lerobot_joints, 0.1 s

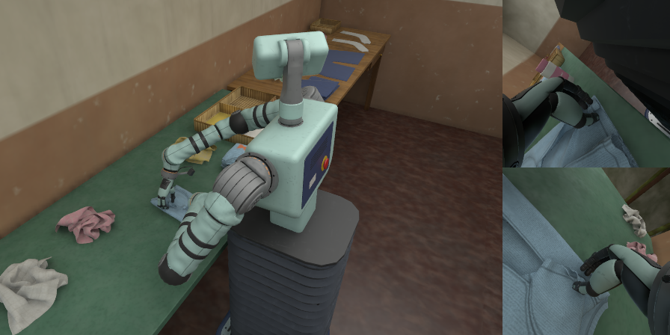R joints 63 17 -75 57 102 -57 -28, 486 20 26, -1 -15 -99, 6 99 -15, 23, tips 13 21 105, 17 57 105, 4 57 106. L joints 26 31 -65 110 68 -58 -14, 248 -24 20, -1 -12 -99, 7 99 -12, 18, tips 13 -24 104, 18 -55 105, 3 -55 105. Torso joints 316. Base. Camera -294 816 1016, 37 -71 -60, -88 -47 2
{"right_j1.pos": 63.2, "right_j2.pos": 17.2, "right_j3.pos": -74.6, "right_j4.pos": 57.2, "right_j5.pos": 102.2, "right_j6.pos": -57.3, "right_j7.pos": -27.9, "right_grip.pos": 28, "right_thumb_x.pos": 13.0, "right_thumb_y.pos": 21.5, "right_thumb_z.pos": 104.5, "right_index_x.pos": 17.4, "right_index_y.pos": 56.9, "right_index_z.pos": 105.0, "right_middle_x.pos": 3.9, "right_middle_y.pos": 56.6, "right_middle_z.pos": 105.6, "left_j1.pos": 26.0, "left_j2.pos": 30.6, "left_j3.pos": -64.7, "left_j4.pos": 109.7, "left_j5.pos": 67.7, "left_j6.pos": -57.9, "left_j7.pos": -13.5, "left_grip.pos": 23, "left_thumb_x.pos": 13.0, "left_thumb_y.pos": -23.7, "left_thumb_z.pos": 104.4, "left_index_x.pos": 17.6, "left_index_y.pos": -54.7, "left_index_z.pos": 105.4, "left_middle_x.pos": 3.1, "left_middle_y.pos": -54.6, "left_middle_z.pos": 104.9, "t1.pos": 315.9, "forward.pos": 0.0, "left.pos": 0.0, "turn_left.pos": 0.0}

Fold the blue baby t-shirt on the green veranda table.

{"right_j1.pos": 60.7, "right_j2.pos": 15.2, "right_j3.pos": -70.2, "right_j4.pos": 53.7, "right_j5.pos": 104.6, "right_j6.pos": -54.2, "right_j7.pos": -36.3, "right_grip.pos": 28, "right_thumb_x.pos": 13.0, "right_thumb_y.pos": 21.6, "right_thumb_z.pos": 104.5, "right_index_x.pos": 17.6, "right_index_y.pos": 57.5, "right_index_z.pos": 105.0, "right_middle_x.pos": 3.9, "right_middle_y.pos": 56.6, "right_middle_z.pos": 105.6, "left_j1.pos": 27.8, "left_j2.pos": 30.5, "left_j3.pos": -65.6, "left_j4.pos": 110.7, "left_j5.pos": 66.6, "left_j6.pos": -63.8, "left_j7.pos": -7.1, "left_grip.pos": 23, "left_thumb_x.pos": 13.0, "left_thumb_y.pos": -23.8, "left_thumb_z.pos": 104.4, "left_index_x.pos": 17.6, "left_index_y.pos": -54.7, "left_index_z.pos": 105.4, "left_middle_x.pos": 3.1, "left_middle_y.pos": -55.1, "left_middle_z.pos": 105.0, "t1.pos": 315.9, "forward.pos": 0.0, "left.pos": -0.1, "turn_left.pos": 0.0}
